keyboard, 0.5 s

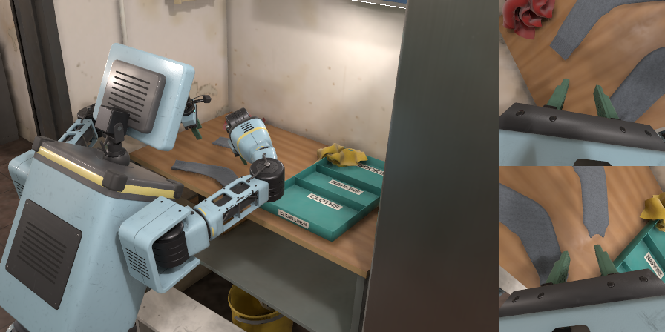R 9 859 1668, 20 86 46, 89 -36 29, 47. L -197 860 1889, 27 88 38, 7 37 -93, 47. Base. Camera 969, 0 47 88, 100 0 0

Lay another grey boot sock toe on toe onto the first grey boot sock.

R> d14 f16 w18 i5 e13 j5 x4 L> d17 f15 w25 q14 l11 x6
